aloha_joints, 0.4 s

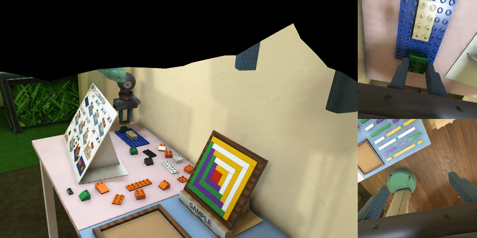R joints 65 71 -42 122 -84 115 -132, 599 -433 618, 0 0 -100, 0 -100 0, 110. L joints 77 65 -120 68 97 -51 -72, 706 771 69, -2 8 -100, -97 -25 1, 31. Torso joints 885. Base. Camera 423 -633 672, 35 86 -38, 93 -35 6
[1.351, 1.131, -2.099, 1.187, 1.685, -0.885, -1.256, 0.28, 1.132, 1.244, -0.725, 2.122, -1.466, 2.001, -2.300, 1.00, 0.885, 0.000, 0.000, 0.000]

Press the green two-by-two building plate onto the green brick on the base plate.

[1.304, 1.109, -2.081, 1.123, 1.713, -0.865, -1.292, 0.00, 1.131, 1.245, -0.725, 2.123, -1.465, 2.001, -2.300, 1.00, 0.885, 0.000, 0.000, 0.000]
